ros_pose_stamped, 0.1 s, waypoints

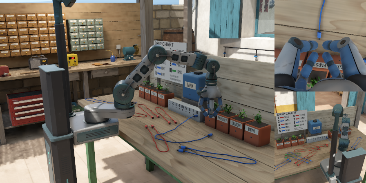R 581 -345 970, 0 0 -100, 59 81 0, 22, tips 0 -21 157, 21 0 157, 0 21 157, -20 0 157. Base. Camera -435 -1427 1466, 45 86 -24, 88 -48 -3
pose: {position: {x: 0.5809, y: -0.3450, z: 0.9703}, orientation: {x: -0.311, y: -0.951, z: 0.001, w: 0.000}}
gripper: {position: 0.0224}
thumb: {thumb_x: 0.0000, thumb_y: -0.0206, thumb_z: 0.1572}
index: {index_x: 0.0208, index_y: 0.0000, index_z: 0.1573}
middle: {middle_x: 0.0000, middle_y: 0.0208, middle_z: 0.1574}
ring: {ring_x: -0.0203, ring_y: 0.0000, ring_z: 0.1573}
base: {forward: 0.0000, left: 0.0000, turn_left: 0.000}

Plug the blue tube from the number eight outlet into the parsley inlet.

pose: {position: {x: 0.5703, y: -0.3471, z: 0.9529}, orientation: {x: -0.315, y: -0.949, z: 0.001, w: -0.001}}
gripper: {position: 0.0228}
index: {index_x: 0.0210, index_y: 0.0000, index_z: 0.1571}
middle: {middle_x: 0.0000, middle_y: 0.0203, middle_z: 0.1576}
ring: {ring_x: -0.0204, ring_y: 0.0000, ring_z: 0.1572}
base: {forward: 0.0002, left: 0.0000, turn_left: 0.001}
